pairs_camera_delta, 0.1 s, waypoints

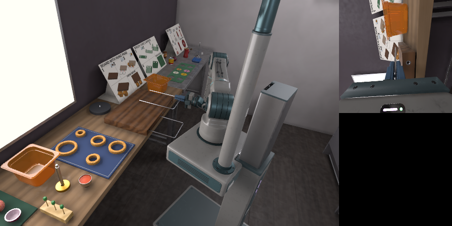R 50 -113 1569, -93 -25 27, -6 83 55, 6. Base. Camera 833, 7 -83 -55

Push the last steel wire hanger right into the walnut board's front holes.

position x=+103 y=+28 z=-37 rotation rx=-0.3 ry=-0.2 rz=+0.1 grip=-5 | base forward=+0 left=+0 turn_left=+0.0
